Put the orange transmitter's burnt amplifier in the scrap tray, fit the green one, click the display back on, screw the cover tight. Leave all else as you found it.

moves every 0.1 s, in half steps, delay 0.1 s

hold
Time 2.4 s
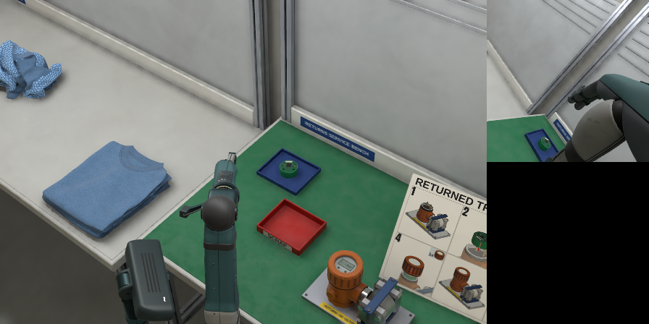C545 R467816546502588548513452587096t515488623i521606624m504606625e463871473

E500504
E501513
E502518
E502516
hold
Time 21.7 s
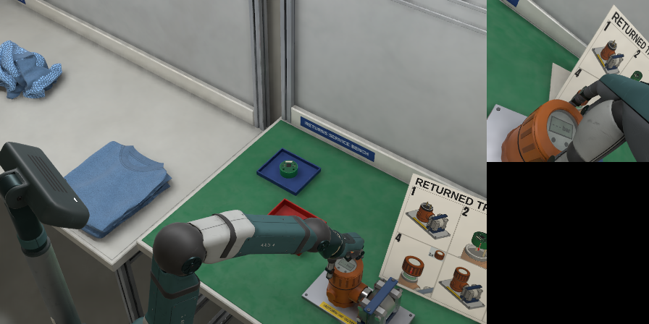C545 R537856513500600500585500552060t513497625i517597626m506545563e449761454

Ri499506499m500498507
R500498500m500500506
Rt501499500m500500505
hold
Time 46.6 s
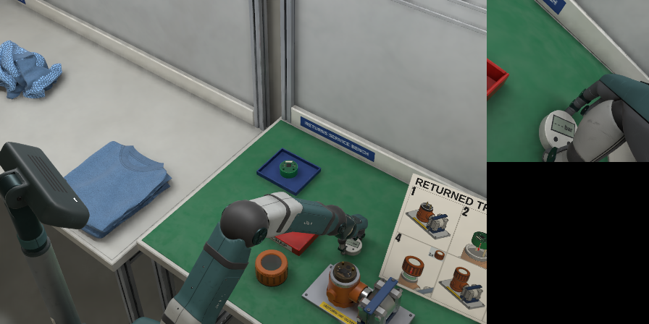C545 R548888554500600500574500568036t515513624i515581626m506544563e479781485

R498432489t500493500i500506500
R498414476500502500500i500502500m500500506
R491408458500504500500m500500506
R488410443500506500500
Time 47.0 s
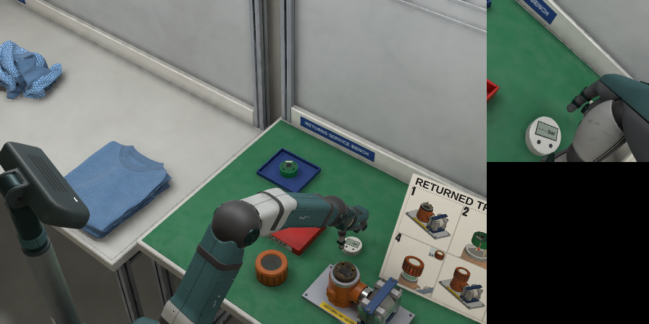C545 R548876552500600500574500567049t515503624i515591626m506543569e474776480

R486420429499508502500
R484430418499510502500
R480440410499512502500m500500501
R479452404500512500500
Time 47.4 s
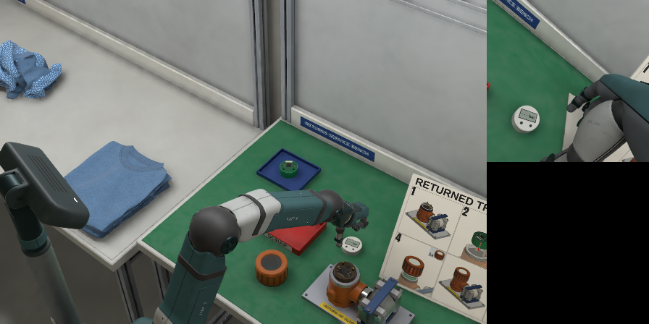C545 R544859539500600500578500563049t515503624i515591626m506543573e463766468

R480474403499514502500
R484496408499514502500
R488520429499510502500
R493536450497506500500
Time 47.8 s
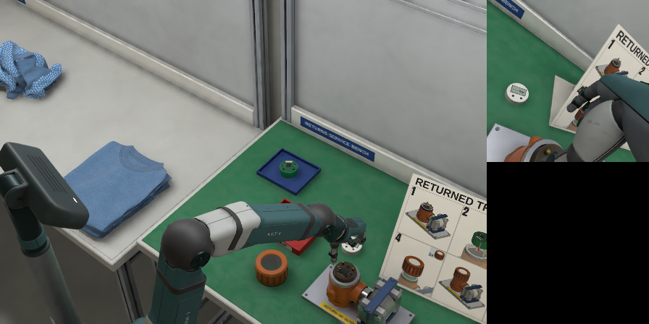C545 R539853520500600501583500555049t515503624i515591626m506543574e452761456

R496542472
R500538487500502500500
R501524496
hold
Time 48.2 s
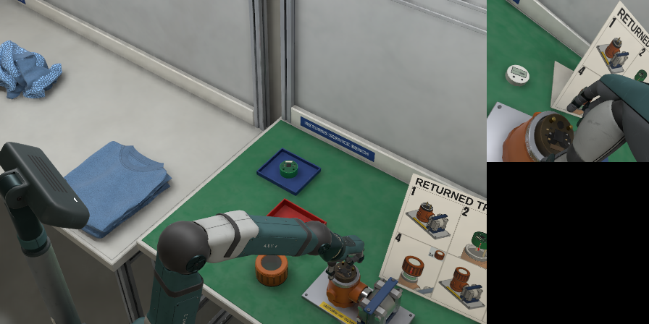C545 R538860513500600500585500553049t515503624i515591626m506543574e452761455

hold
hold
Rt500512500i500489500
hold
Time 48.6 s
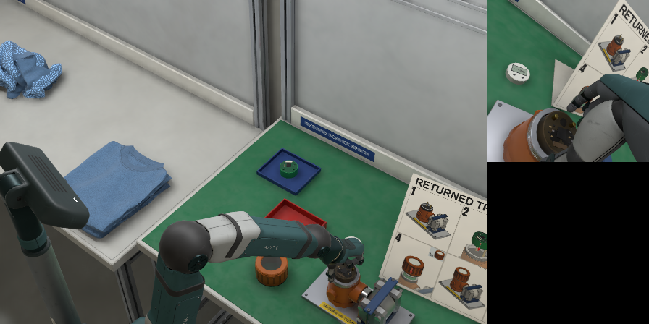C545 R538862513500600500585500553049t515503624i515590626m506543574e452761456

Rt500511500i500489500
Rt500510500i500489500
Rt500499500i500498500
Rt501505499i501494499m500500498
Rt501510498i501490498m500500497
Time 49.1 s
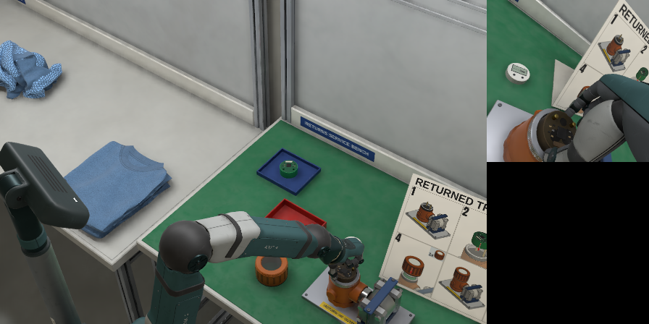C545 R538862513500600500585500553034t515512625i515579626m506543574e452761456

Rt501513498i501489498m500500497
Rt500515498i501486498m500500497
R500496500m500500497
R498484499m500500497
R498466499m500500497
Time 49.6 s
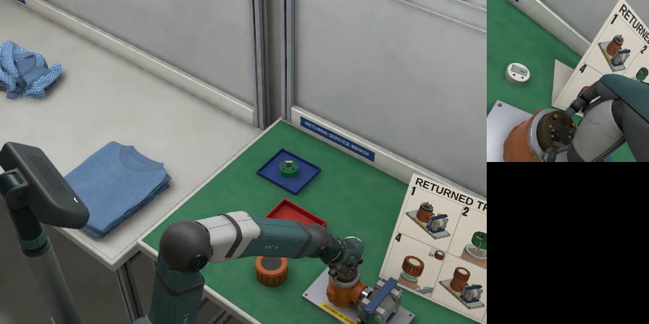C545 R538861513500600500585500553032t515514624i515578625m506543569e452761456

R498452499
R500442500m500500497
R494446511499496502500
R484462531499492502500t501514499m500500497
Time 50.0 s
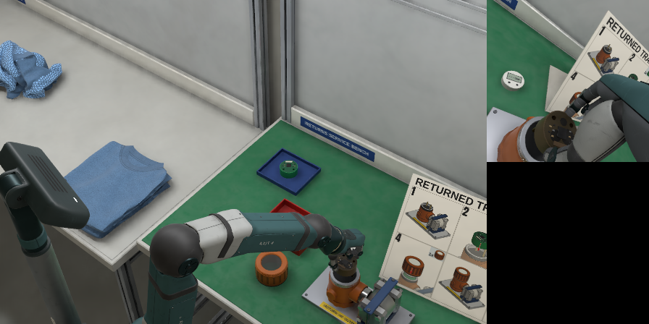C545 R538851513500600500585500553032t515514624i515578625m506543566e448760453

R472486557500486500500
R462508581500480500500
R452526597500476500500m500501499
R447540600500476500500
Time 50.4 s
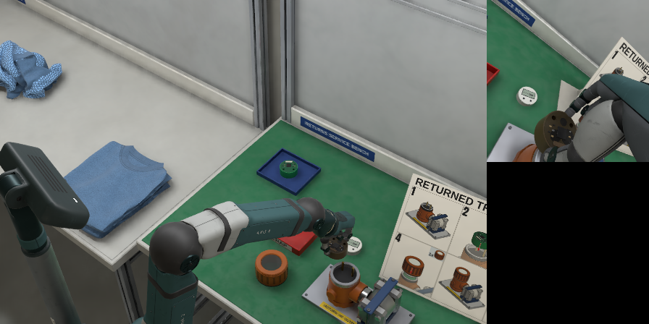C545 R532849526500600499578500562032t515514624i515578625m506543564e448761454

R446544599502476501500
R447544598502478501500
R448546599503478500500
R451550598503480500500
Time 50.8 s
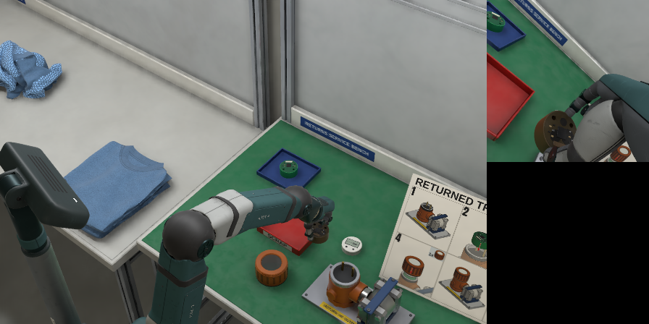C545 R522858545500600499567501574033t515514624i515578625m506544563e453763463

R451552598502480501500
R451554598502482501500
R453552590502482501500
R460546577503486500500
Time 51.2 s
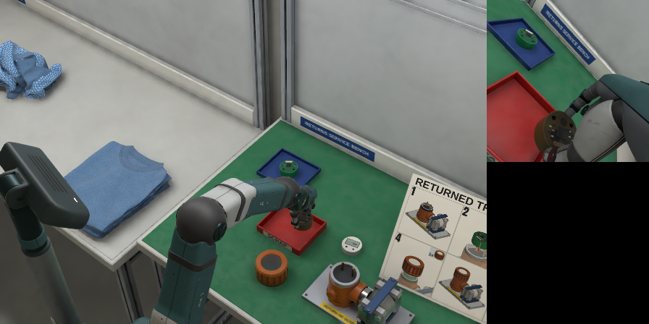C545 R514869565500600499557501582033t515514624i515578625m506544563e458768476

R472532554503490500500
R485516526
R494504508
hold
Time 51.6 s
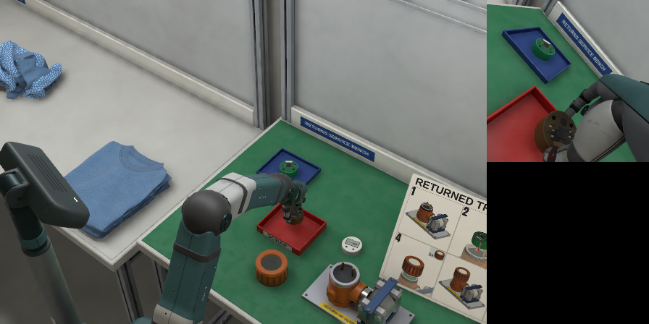C545 R509874574500600500552500586033t515514624i515578625m506544563e460772485

hold
hold
R497512498
R495526494502502501500
R495538496
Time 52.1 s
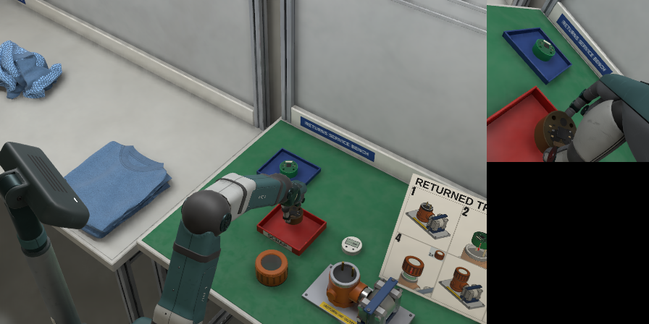C545 R509875574500600500552500586033t515514624i515578625m506544563e460772485

R497538498
R498534499
R500528500
R500516500
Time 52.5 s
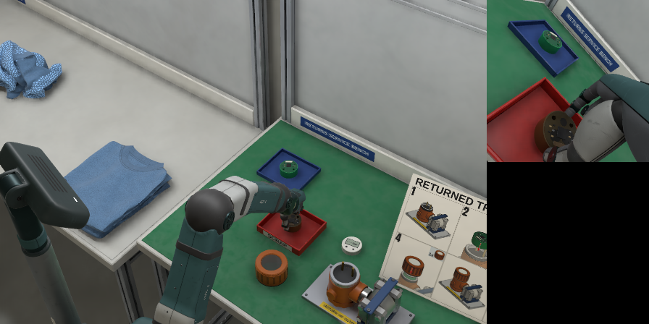C545 R508883573499600501552500585033t515514624i515578625m506544563e462774488

R500506500
hold
hold
Rt501507499i501493499
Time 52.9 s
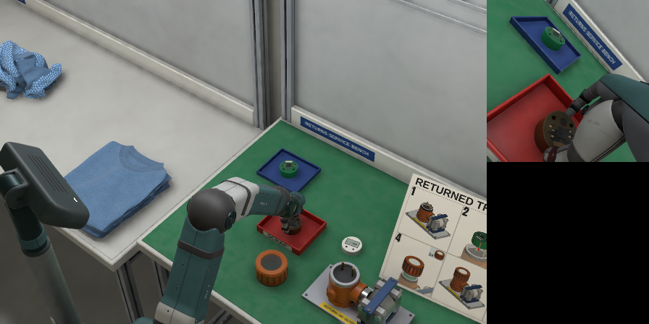C545 R508885573499600501552500585033t515514624i515578625m506544563e462775489

R500498500t500501500i500499500
R500496500t500498500i500502500
R500492500t500496500i500504500
R502480501t500490500i500510500m500499503
R500468507498496499500t500490500i500511500m500500506
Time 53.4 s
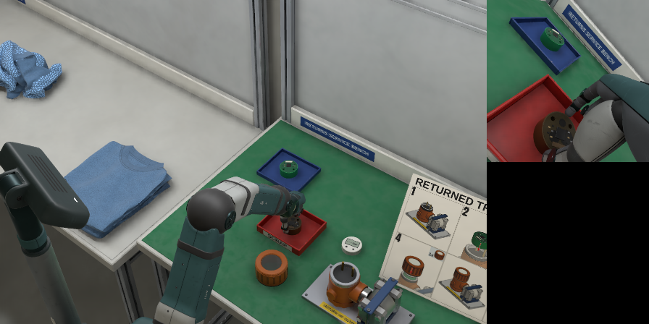C545 R508884573499600501552500585038t515511624i515582625m506544563e462775488

R498466529495486494500t500494500i500507500m500500506
R497474550494478488500m500500506
R499484562494474485500m500500505
R499490562494472485500m500500504
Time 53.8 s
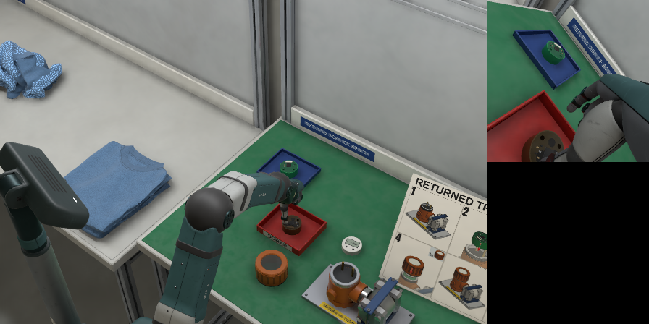C545 R508878580505600498543500590050t515503624i515590625m506544571e461775489

R498496556495470484500
R498500553496470482500
R498500553497470480500m500500501
R496500552497472480500
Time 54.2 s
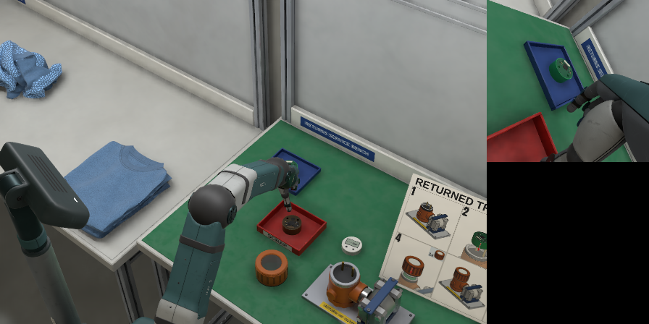C545 R509877592518598496523500597050t515503624i515590625m506544574e462780496

R496502549497472480500
R496502549498472479500
R496504549501472478500
R496506549501474478500
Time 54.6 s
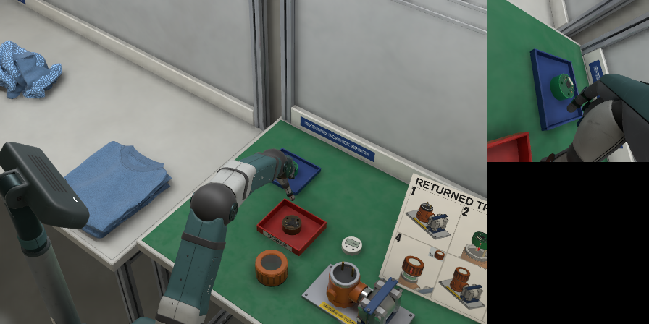C545 R509877602532595499502500600050t515503624i515590625m506544574e462785502

R496506549502474477500
R494504551505474476500
R496504552505474476500
R496504555505476476500
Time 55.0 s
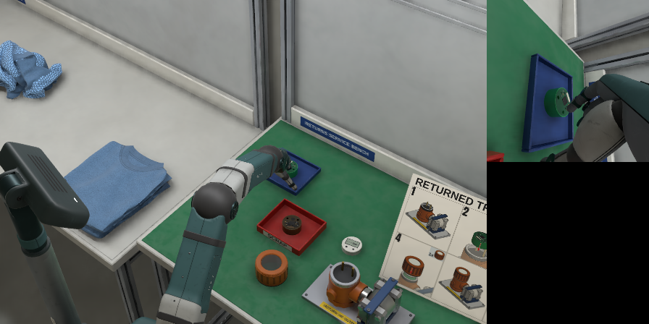C545 R509878613546588508484500599050t515503624i515590625m506544574e462790507

R497508558507478478500
R495510554507482480500
R498506533505488486500
hold
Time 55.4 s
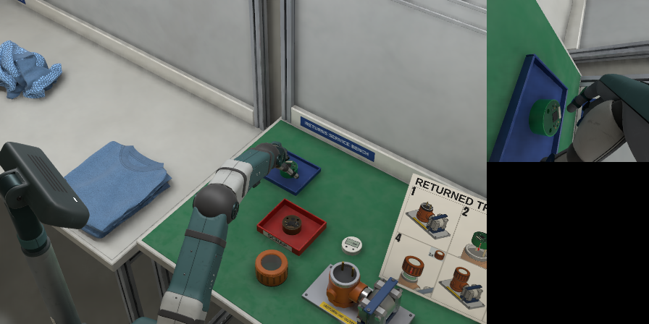C545 R509879624557580518470500595050t515503624i515590625m506544574e462798513

hold
hold
R500500503496508512500
R502500507493518522500
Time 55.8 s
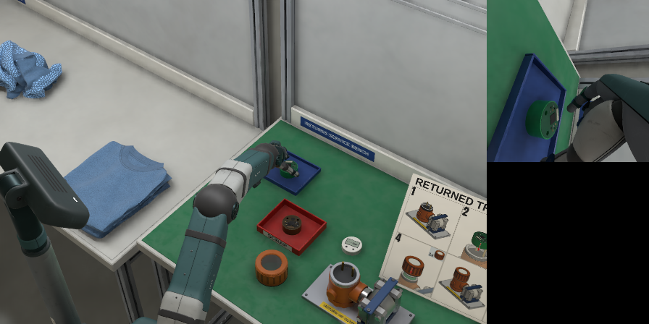C545 R509879625558580519469500595050t515503624i515590625m506544574e462798513

R504498508493524530500
R505498506494526528500
R504498505495526526500
R504500505495526526500
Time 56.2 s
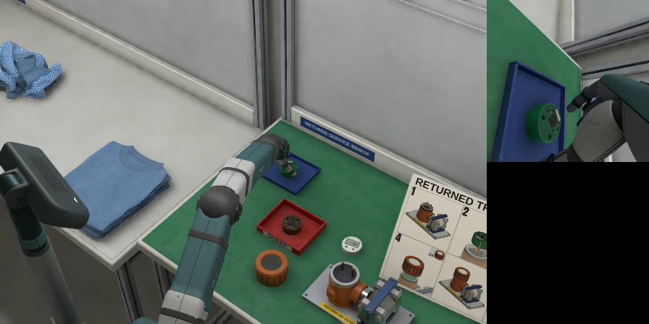C545 R509879626543590507485500599050t515503624i515590625m506544574e464803516

R502500504498528526500
R504500505499528524500
R503498502502528524500
R503500502502530524500
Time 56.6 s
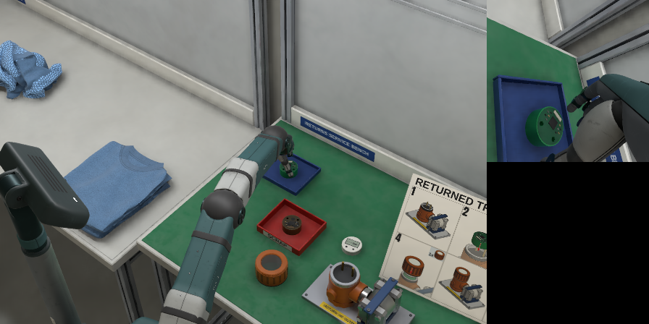C545 R509880626526597499505500600050t515503624i515590625m506544574e465808518

R503500502503530522500
R503502502503530522500
R504502501504530521500
R504502501507530520500
